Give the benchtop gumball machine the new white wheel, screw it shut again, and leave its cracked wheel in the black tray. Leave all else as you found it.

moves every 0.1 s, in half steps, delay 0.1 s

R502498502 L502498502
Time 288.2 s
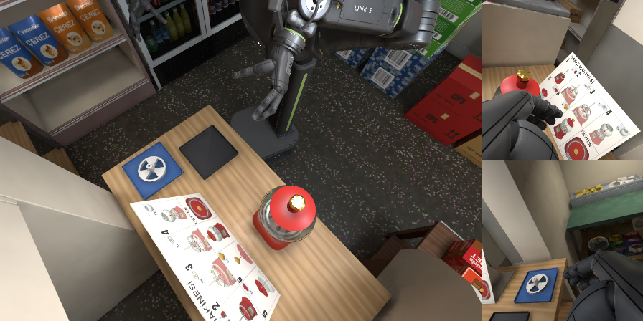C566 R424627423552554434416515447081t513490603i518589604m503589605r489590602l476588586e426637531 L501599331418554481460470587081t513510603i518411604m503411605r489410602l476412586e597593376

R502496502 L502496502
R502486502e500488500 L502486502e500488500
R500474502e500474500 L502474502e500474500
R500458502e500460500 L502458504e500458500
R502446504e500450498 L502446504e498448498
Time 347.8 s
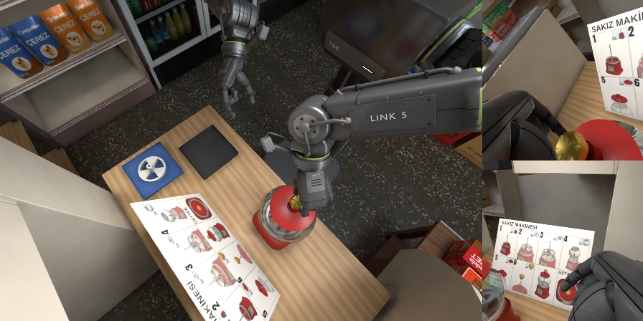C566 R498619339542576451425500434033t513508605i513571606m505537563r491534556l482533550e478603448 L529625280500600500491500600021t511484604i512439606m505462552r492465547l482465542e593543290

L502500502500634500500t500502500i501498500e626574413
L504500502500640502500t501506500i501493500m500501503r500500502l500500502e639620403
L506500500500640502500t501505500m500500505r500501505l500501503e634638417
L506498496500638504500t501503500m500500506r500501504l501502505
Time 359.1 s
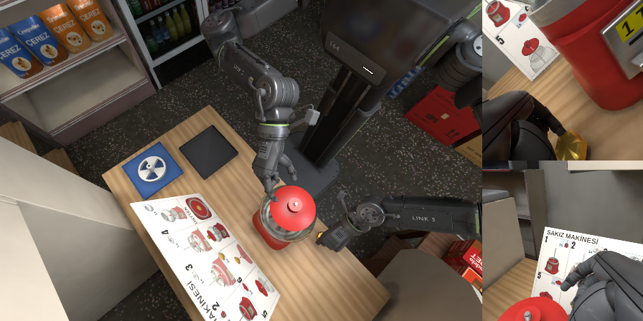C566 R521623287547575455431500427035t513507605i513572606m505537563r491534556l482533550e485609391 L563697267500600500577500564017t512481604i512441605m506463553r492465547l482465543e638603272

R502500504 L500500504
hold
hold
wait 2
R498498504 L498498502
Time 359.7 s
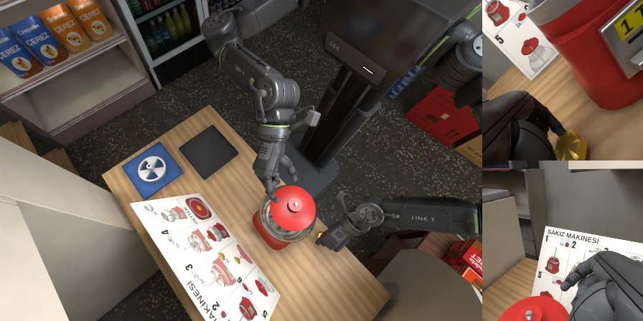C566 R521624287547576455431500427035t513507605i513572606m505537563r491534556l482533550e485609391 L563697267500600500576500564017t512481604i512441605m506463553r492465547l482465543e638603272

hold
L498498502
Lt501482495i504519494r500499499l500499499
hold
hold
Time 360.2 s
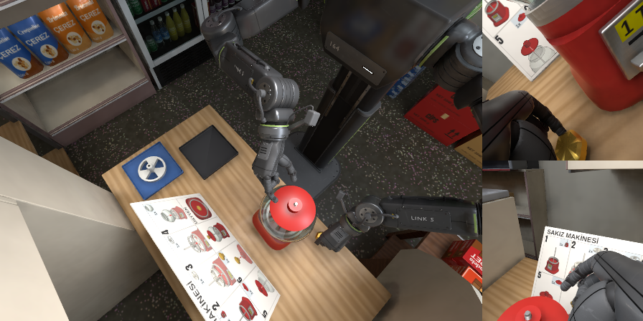C566 R521623287547576455431500427035t513507605i513572606m505537563r491534556l482533550e485609391 L563697267500600500576500564017t511482604i514441605m506463553r492464547l481465543e637603272

R510512495t500504500i500496500e506502492 Lt501491498i500510498
R519526487e513510483 L500498504500502500500t501500500i499499500r500501501l500501501
R527540479t500501500i500501500e521518475 Lt501501500
R531544474t500511499i500490499m500500498r500500499e525522473 L500494502500500500500t501501500i499498500
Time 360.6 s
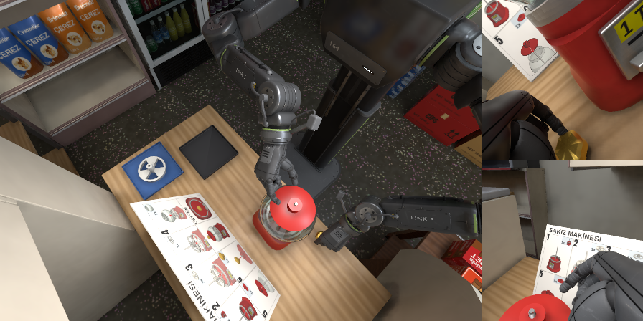C566 R524627285548576455431500427030t513510605i513569606m505537563r491534556l482533550e487610389 L563697267500600500577500564020t511483604i513439606m506463553r492465547l481465543e637603272

R529542476t500501500i500499500m500500499r500499500 L500474502t501501500i499498500
R523534481t500508499i500491499r500500499 L498448502500498502500t500502500i499497500
R516522491t500496500i500504500m500500501r500499500 L494414500502498502500t501508500i500492500m500501503r500500502l500500501
R508508498i500503500 L486390497504496504500t501509500i500490500m500500505r500501505l500500503
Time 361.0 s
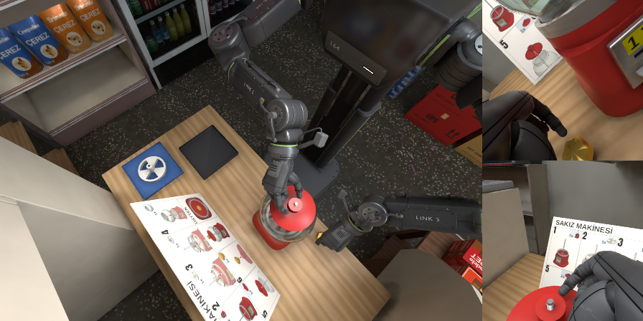C566 R528634280548576455432500427022t513516604i513563605m505537562r491534555l482533550e491614385 L563689267500600501576500565024t512486604i512436606m506463554r492465548l481465544e641600273

L476374491506494508500m500500505l501501504
L465370488509494510500i500496500m500500505l501501502
Rr500501500 L459370486511492511500m500500504r500500504l501501504
L457370486513492511500m500500504r500500503l501501503
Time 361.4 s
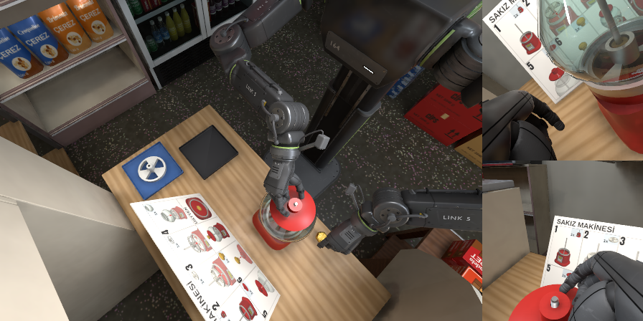C566 R528634280547576455431500427028t513511604i513567605m505537562r492533555l482533550e491614385 L557668265494600505574501568035t513493604i512428606m506463560r492466553l482466547e646593274

Re502500496 L457370484513492511500r500500502e502464500
L457368484513492511500r500500501
L457368484511492513500
L457370486511492513500
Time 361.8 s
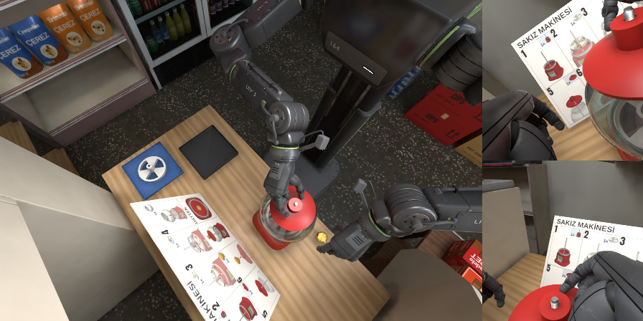C566 R528634280547576455431500427029t513511604i513567605m505537562r492534555l482533550e491614385 L549645262487598512570501571035t513493604i512428606m506463562r492466555l483467550e646588274

L457370486511492513500
L457370486513492511500
L457370486513490511500e466462492
L459372486511492511500e464454494
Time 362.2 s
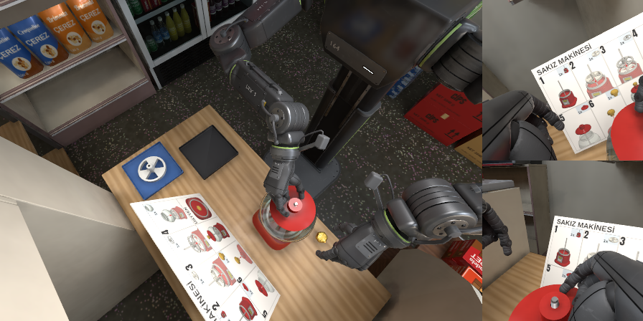C566 R528634280547576455431500427029t513511604i513567605m505537562r492534555l482533550e491614385 L542623259479596518566500575035t513493604i512428606m506463562r492466555l483467550e642582273

L461382488511492511500e468456496
L465394490509494512500e466466496
L474418493506494508500e474474497
L482440495504496506500
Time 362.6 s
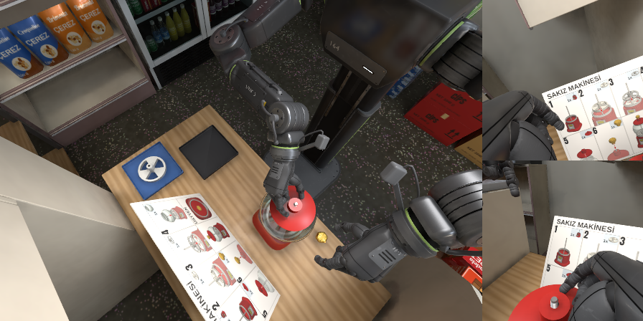C566 R528634280547576455431500427029t513511604i513567605m505537562r492534555l482533550e491614385 L535604256472593523563500578035t513493604i512428606m506463562r492466555l483467550e637576272

L490464499
hold
hold
hold
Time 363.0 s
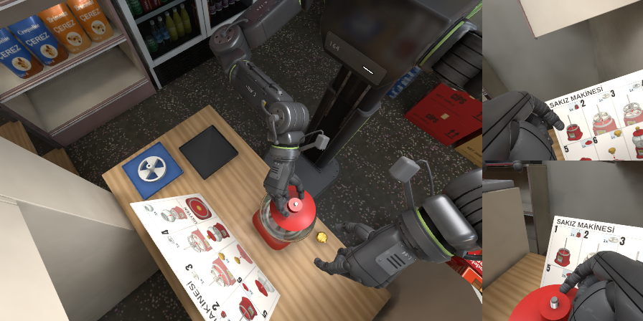C566 R528634280547576455431500427029t513511604i513567605m505537562r492534555l482533550e491614385 L534600256471593523562500578035t513493604i512428606m506463562r492466555l483467550e636574272

L500498504
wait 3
Lt500505501i500494499m499500504r500500501
Lt500517499i502481495m498490520r499499512l500501504
Lt500529492i504471490m498461534r497480535l499495524
Lt500531486i505472488m498434526r496445539l495467538
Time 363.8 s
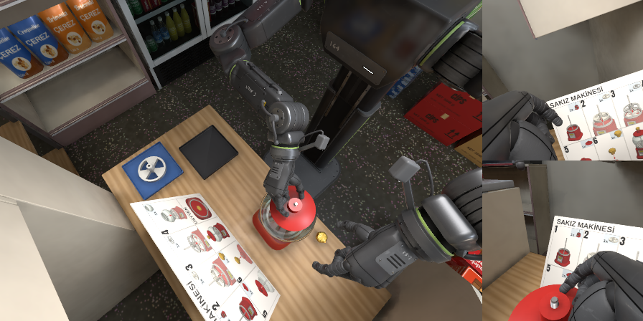C566 R528634280547576455431500427029t513511604i513567605m505537562r492534555l482533550e491614385 L534600256471593523562500578063t513508604i514411602m504454583r491465569l482469556e636574272

Lt498522486i504479488m499435508r497427521l492433521
Lt500511491r500443501l492435500
Lt500504495m501484493l496459485
Lr501489493l499486489
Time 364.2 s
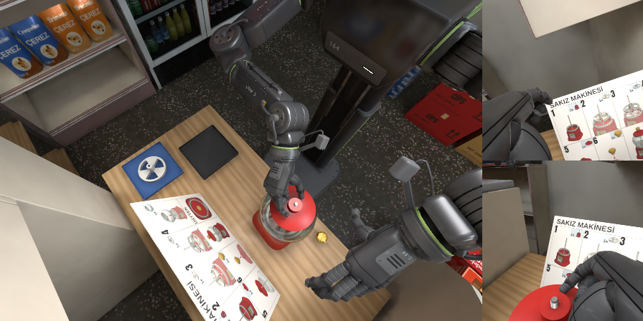C566 R528634280547576455431500427029t513511604i513567605m505537562r492534555l482533550e491614385 L534600256471593523562500578081t512530590i518391590m503390591r489395591l474401577e636574272

Rt500503500i500497500 Ll500495495
Rt500505500i500495500 Ll500496495
Rt500505500i500495500
Rt500505500i500495500
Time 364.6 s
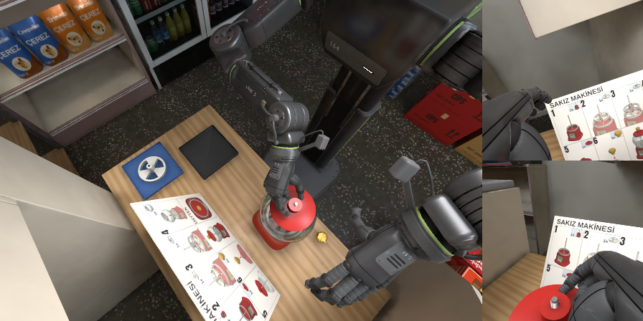C566 R528634280547576455431500427023t513515604i513564605m505537562r492534555l482533550e491614385 L534600256471593523562500578081t513531589i518390590m504390591r489390588l474395570e636574272

Rt500504500i500495500 Ll500499499
Rt500504500i500495500
Rt500504500i500495500
Rt500499500i500494500
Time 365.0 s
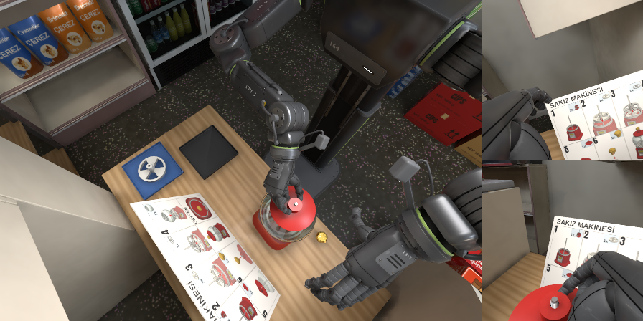C566 R528634280547576455431500427017t513518605i513559606m505537562r492534555l482533550e491614385 L534600256471593523562500578081t512531589i518390590m504390591r489390587l474394569e636574272

Rt500506499i500493498m500500499
Rt501513497i502486496m500500497r500500497l500500498
Rt502521494i503482493
R500494504i503483494m500500497
R500490504t501521494i502482494m500500497r500500498l501500498
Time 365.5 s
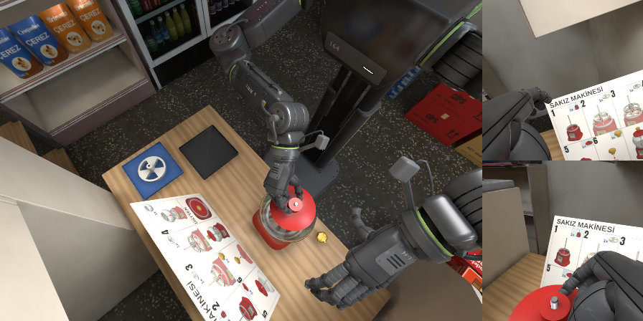C566 R528634280547576455431500427015t513519604i514557605m505537560r492534553l482533548e491614385 L534600256471593523562500578081t512531589i518390590m504390591r489390587l474394569e636574272

R500480504r500500498
R502470504t502520495m500500497r500500498l501501498
R500454504
R500440504m500500498r500500498l500500498
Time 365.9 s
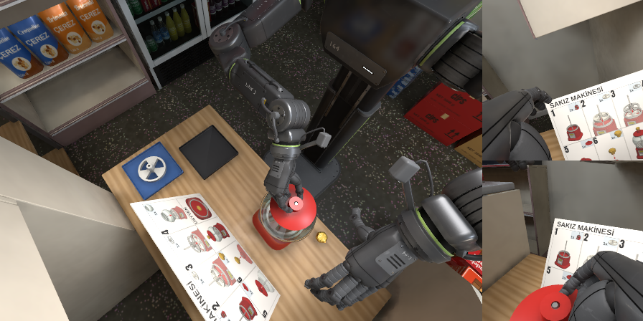C566 R528630280547576455431500427015t512519604i512557605m505537556r492534551l483533546e490612385 L534600256471593523562500578081t512531589i518390590m504390591r489390587l474394569e636574272

R498424506m500500498r500500498l500500498e493454488
R497416514e490450495
R484432545500502500500e475464523
R470460578500504500500m500501498r500501498l500501499e461486558
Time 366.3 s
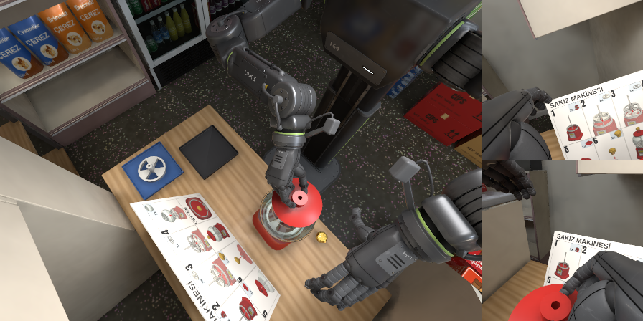C566 R527617282547576455431500428015t512519604i512557605m505537554r492534549l482533544e488605385 L534600256471593523562500578081t512531589i518390590m504390591r489390587l474394569e636574272

R457494604500506500500e453510589
R454524617500508500500e454524607
R454546617500508498500
R458564610500508500500
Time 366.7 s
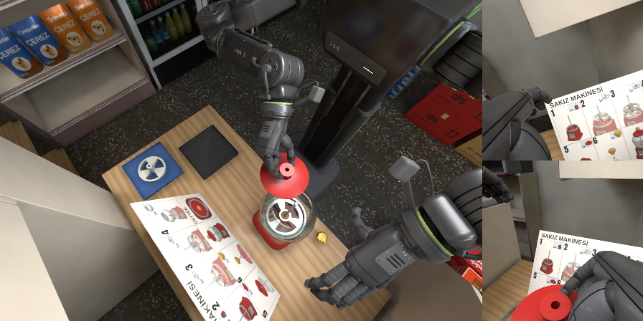C566 R521618298545575452428499430016t512519604i512557605m505538553r492535547l482534543e482606396 L534600256471593523562500578081t512531589i518390590m504390591r489390587l474394569e636574272

R461578602502508500500r499501500l500501500
R465588594502508500500
R468600584502508500500e503544602
R472610574502508500500e511546594 L500500506
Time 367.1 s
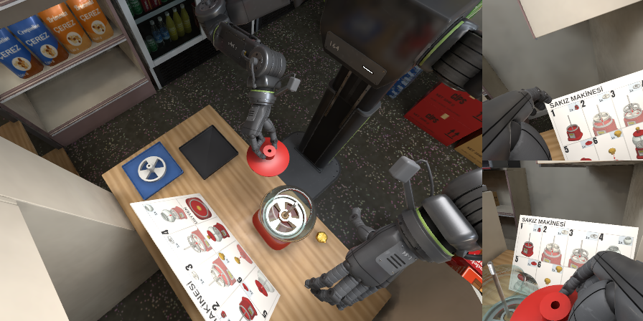C566 R513634316543575450424499435016t512519604i512557605m505538553r491535547l482535543e479616421 L534600256471593523562500578081t512531589i518390590m504390591r489390587l474394569e636574272

R479618559502508500500e518548577 L497512516498506498500
R485622549500508500500e525552563 L493526528494512496500
R488626539500508500500e529554551 L490544545490522493500
R490630531500508500500e532556540 L487558561487528489500
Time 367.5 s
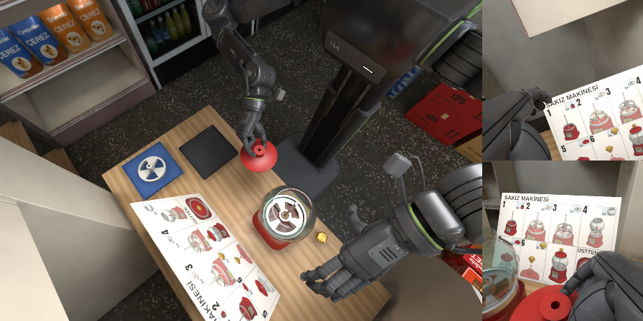C566 R509655325540575448421500438016t512519604i512557605m505538553r491535548l482535543e483625433 L533604260474594522567501574081t512531589i518390590m504390591r489390587l474394569e635575272

R491630526500508500500e536556530 L484568571485534487500
R493628526500508500500e537554524 L482572575485536487500
R495620522502508500500e537550518 L484574575485538487500
R497608518e537546510 L486576573485536489500
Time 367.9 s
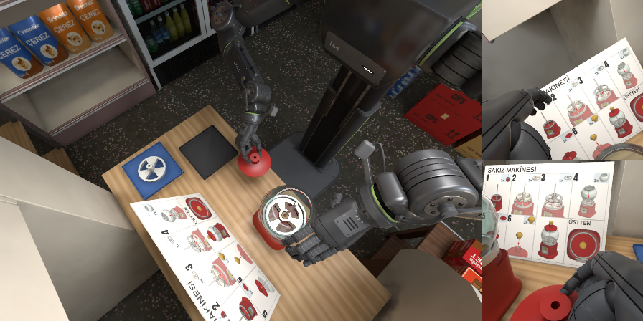C566 R508675328538575447419500442016t512519604i512557605m505538553r491535548l482535543e487632437 L530615270485597518579501561081t512531589i518390590m504390591r489390587l474394569e632576271

R499586512500504500500e530536504 L489576563487530491500
R500568508e524530501 L491576549490522493500
R500550504e518522497 L496564530494514496500
R500538504e514518495 L499550516498508498500
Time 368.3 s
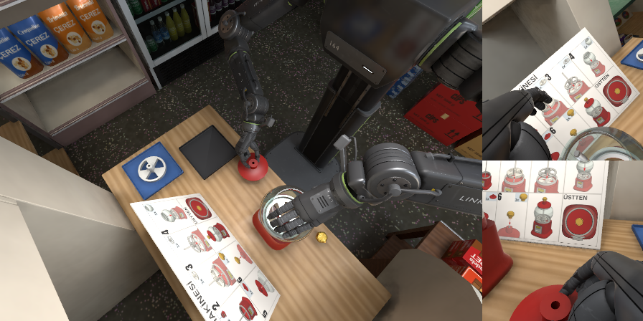C566 R507691330538575446418500443016t512519604i512557605m505538553r491535548l482535543e494640438 L528630280493599512589500546081t512531589i518390590m504390591r489390587l474394569e626579270

R500522502e508510496 L500530508
Re504504496
hold
hold
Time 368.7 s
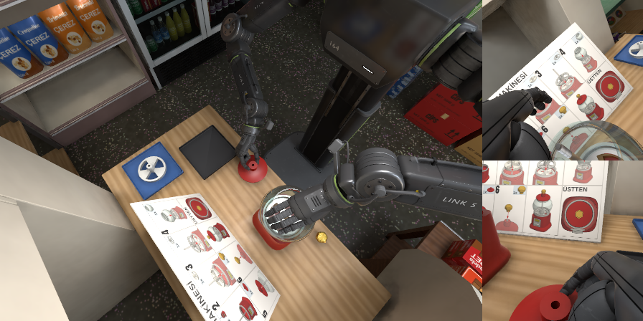C566 R507694330537575446418500443016t513519604i512557605m505538553r491535548l482535543e495641438 L528634281494599513590500544081t512531589i518390590m504390591r489390587l474394569e626580270

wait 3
L502498502
hold
hold
Rt501510498i502490498 L502512502
R500500502500502500500t499500500i500499500 L502526502
Rt500499500i500501500 L504538502
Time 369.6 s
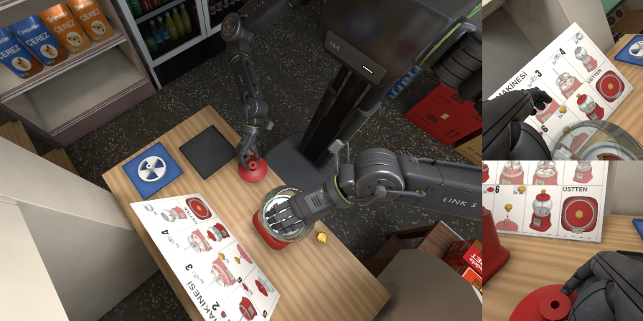C566 R507694330537575446418500443016t513519605i513558605m505538553r491535548l482535543e495641438 L528635280494599513590500545081t512531589i518390590m504390591r489390587l474394569e626581270

R500498502500500500500t500499500i500502500 L502542502
R496484508t500498500i500502500 L502540502
R493468514t500498500i500502500 L502534502
R487452523t500492500i500508500m500499504r500500501l500499502
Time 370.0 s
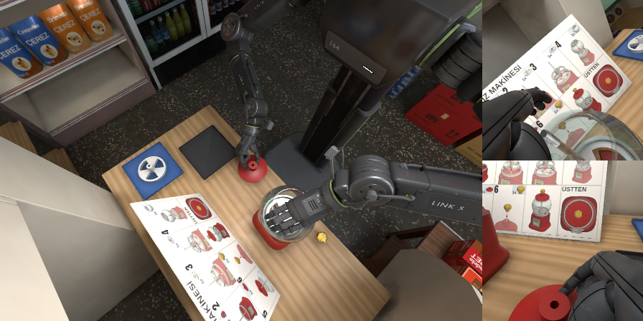C566 R507692330537576446417500444020t513516605i512560605m505538553r491535548l482535543e494640439 L529642280494599513590500544081t512531589i518390590m504390591r489390587l474394569e625584269

R487446525t500489500i500513500m500500505r500499505 L502510504
R487450523i500511500m500500505l501498504
R491460518m500500505r500499503l500499502
R495476512m500499504r500500502l501498503
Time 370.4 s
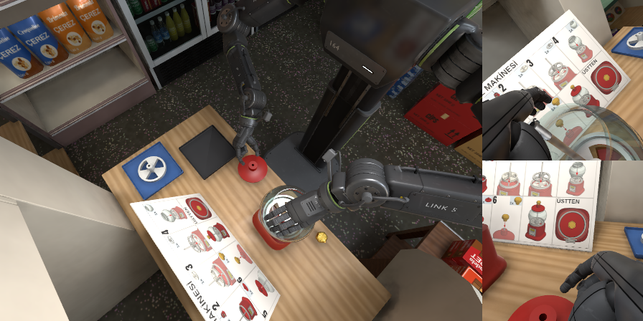C566 R504684334537576446417500444036t513507605i512572605m505538558r491534552l482534546e491635444 L529644281494599513590500545081t512531589i518390590m504390591r489390587l474394569e625584269

Rm500499504r500500502
Rl501499502
Rr500500502
Rl500500501
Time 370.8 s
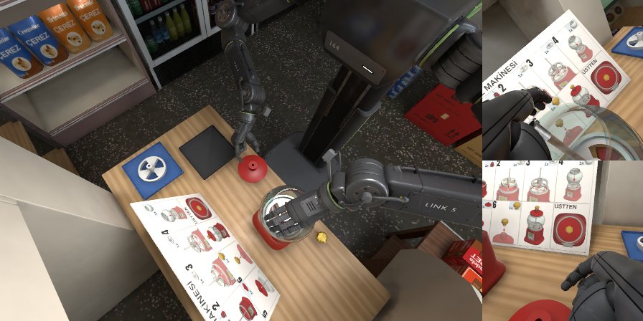C566 R504682335537576446417500444037t513505605i512573605m505536562r491534555l482532549e490634444 L529644280494599513590500545081t512531589i518390590m504390591r489390587l474394569e625584269

hold
Rr500500501
Rl500501501
R502498500
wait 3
Lt500498503i500503503m500502503r500502503l501502503
Lt500496504i500505504m500505504r500504504l501504505
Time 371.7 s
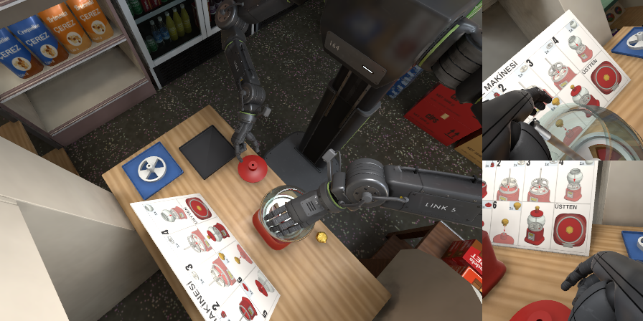C566 R504682335537576446417500444037t513505605i512573605m505536562r491534556l482533550e490634444 L529644280494599513590500545081t512531589i518391590m504390591r489390588l474395570e625584269

R500500502 Lt500496504i500505504
Lt500497503i500505504m500505504r500505504l501504505
Li500504504m500505504r500505504l501504504
Lt500498501i500505503r500505504l501504504
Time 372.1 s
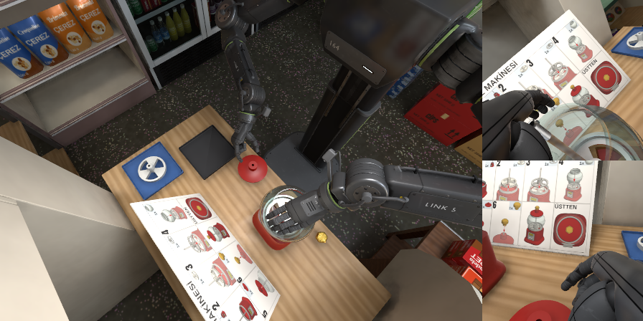C566 R504682335537576446417500444037t513505605i512573605m505536562r491534556l482533550e490634444 L529644280494599513590500545081t512526594i518397595m504396596r489395593l475400576e625584269

Lt500498501i500506504m500505504r500505504l501504504
Lt500497502i500507504m500505503r500506504l500504504
Lt500497502i500504503m500505503r500506504l500504504
Lt500497502i500505503m500505503r500506504l500505504
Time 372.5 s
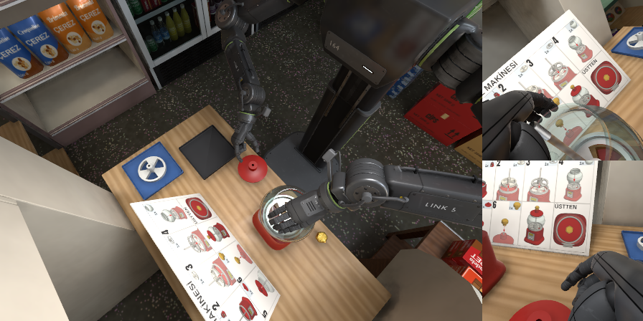C566 R504682335537576446417500444037t513505605i512573605m505536562r491534556l482533550e490634444 L529644280494599513590500545081t512523596i518403600m504402600r489402598l476405580e625584269

Lt500496503i500501501m500505503r500506503
L502498502t500496503i500500499m500505503r500506503l500505504
Lt500495503m500505503r500507502l500506504
Lt500496502i500499499m499500500
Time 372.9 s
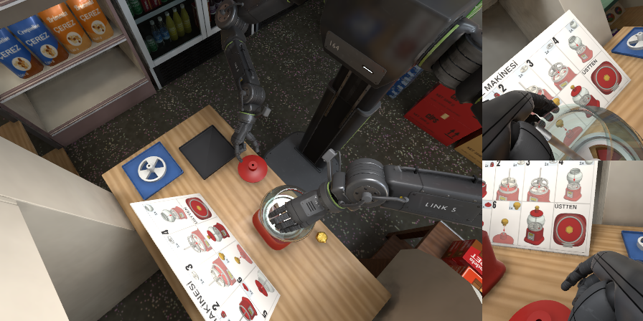C566 R504682335537576446417500444037t513505605i512573605m505536562r491534556l482533550e490634444 L529644280494599513590500545081t512519599i518404600m504406603r489408601l476409584e625584269

Lt500495502i500498499m500500499r501500500l500504502
Lt500497501i500499500m500503501l500499500
Lt500494502i500502501m500506502r500501501
L500498502i500503501m500507502
L500496502t500495502m500507502r500503501
Lt500495501i500502501m500508502r500504501l500501500
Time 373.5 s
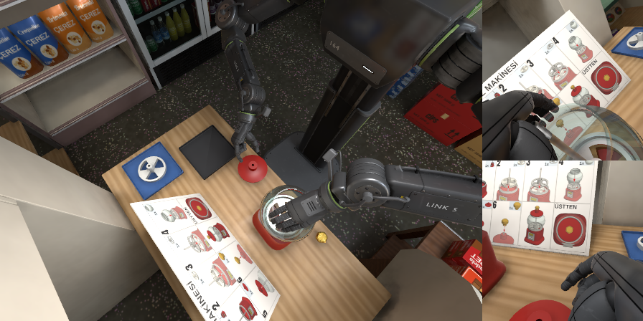C566 R504682335537576446417500444037t513505605i512573605m505536562r491534556l482533550e490634444 L529644280494599513590500544081t513514601i518404600m504406604r489409602l476412586e625584269

L500494502t499494502i500502502r500504501
Lt499492502i500503502
L502494502
L502492502t499489503i500506502m500510502l500500501
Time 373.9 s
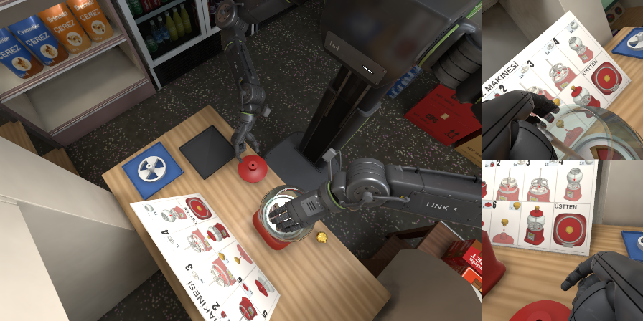C566 R504682335537576446417500444037t513505605i512573605m505536562r491534556l482533550e490634444 L529643280494599513590500545081t513513602i518404601m503406604r489410602l476413586e625584269

L502492502
L500490502t498488503i500507503m500511502r501504501
L500490502t498486503i500507502
L500488502
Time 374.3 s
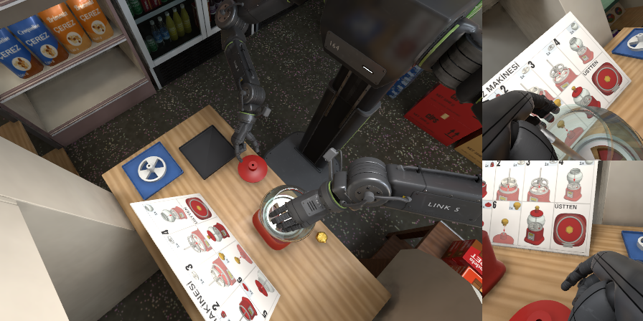C566 R504682335537576446417500444037t513505605i512573605m505536562r491534556l482533550e490634444 L529642280494599513590500545081t513513602i518405601m503406604r489410602l476413586e625584269

L502488502t498484503i500508503m501512502r501504501
Lt498483503i500509503m501513502r501505501
L502492504
Lt497482503i499511503m500514502
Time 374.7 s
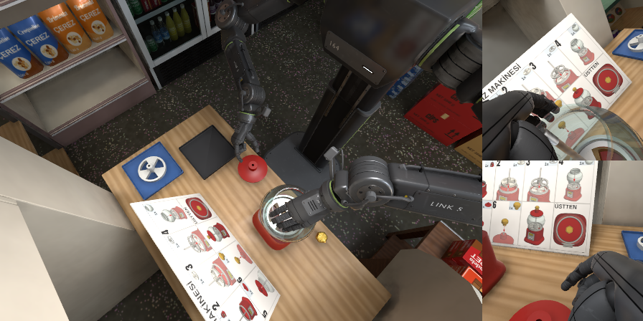C566 R504682335537576446417500444037t513505605i512573605m505536562r491534556l482533550e490634444 L529641280494599513590500545081t513512602i518405601m504406604r489410602l476413586e626583269

hold
hold
L502474502
L502448502
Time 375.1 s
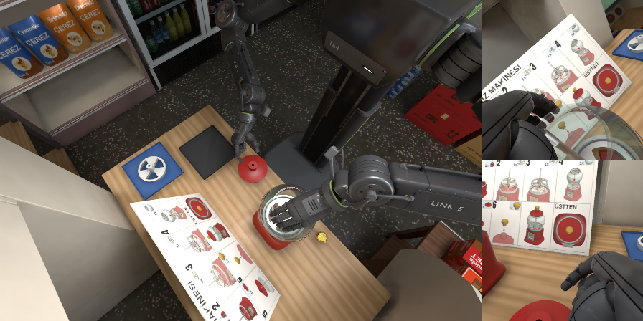C566 R504682335537576446417500444037t513505605i512573605m505536562r491534556l482533550e490634444 L529640280494599513590500545081t513513602i518405600m503406604r489410602l476413587e626583269

L502420502e506470504
L500402504e502460506
L500394504
R502496498 L500392504t496483503i500511504m501515502r501506502
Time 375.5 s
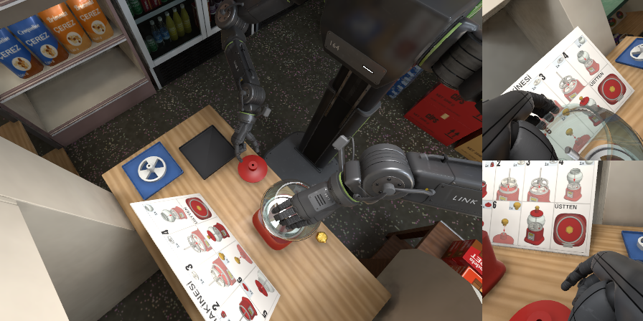C566 R504682335537576446417500444037t513505605i512573605m505536562r491534556l482533550e490634444 L529627280494599513589500545081t513512602i518405600m503406604r489410602l476413587e627579270

R505486484500498502500 L500390502
R512472465500494502500e484492461 L502390502
R519456441500490502500e479488437 L502390502
R526442421500488500500e476482415 L508394498
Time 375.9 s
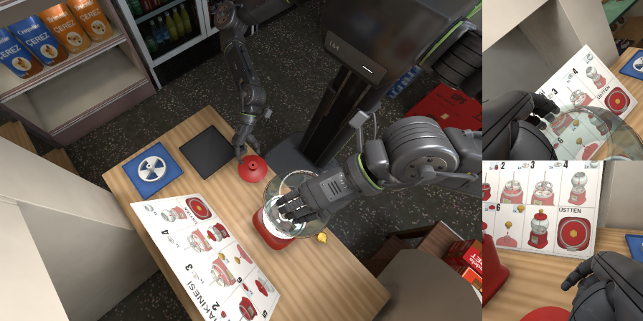C566 R505678329538576447419500441037t513505605i512573605m505536562r491534556l482533550e488633439 L529606280494599513589500545081t512513602i518406601m504406605r489410602l476413587e627571272

R529432406502486500500 L535420482500492500500
R531426400502486502500 L570452462500486500500
R531424398500486502500 L597488445500478500500
R533424398500486502500 L613514438500476500500e595542515
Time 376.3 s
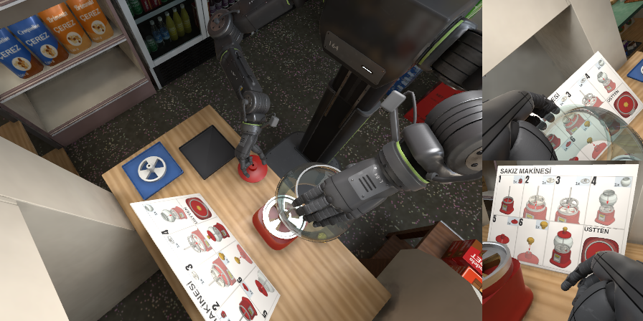C566 R510667313542576451424500435037t513505605i512573605m505536562r491534556l482533550e485630421 L538596275493599512586500551081t512513602i518406601m504406605r489410602l476413587e635571273

R535426398500486502500 L615534436500474500500e597550521
R535434400500486502500 L611546438500474498500t499483503m500514502r500506501e593556525
R535460410500488502500 L601548445498476498500e586556530
R538488424500492500500 L590544451498480498500
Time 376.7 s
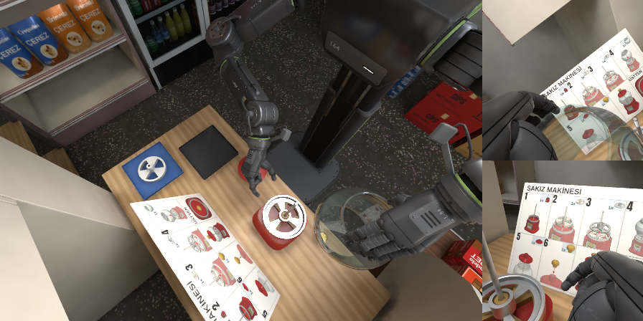C566 R516656295545577455430500429037t513505605i512573605m505536562r491534556l482533550e486624403 L557603263491599511577500563081t512513602i518406601m504406605r489410602l476413587e652580277

R533510446500496500500 L568534464500484498500
R526518467 L551524475500488498500
R515516485 L529512488
hold
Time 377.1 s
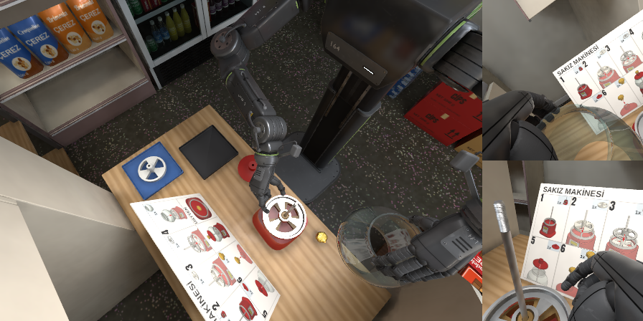C566 R521658287546577457431500427037t513505605i512573605m505536562r491534556l482533550e490625395 L567608257490599510572500569081t513513602i518405601m504406605r489410602l476413587e660586281

hold
hold
Lt497484502r501507502
R502500502
R508506498t500504500i500496500
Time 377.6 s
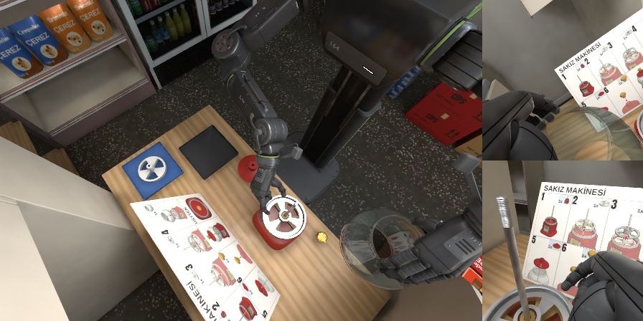C566 R521658286546577456431500427037t513505605i512573605m505536562r491534556l482533550e491625394 L567609257491599510572500569081t513513602i518405601m504406605r489410602l476413587e660587281

R516520491
R523534483e521512477
R529542478t500503500i500497500
R529542476t500509499i501490499m500500498r500500498l500500498
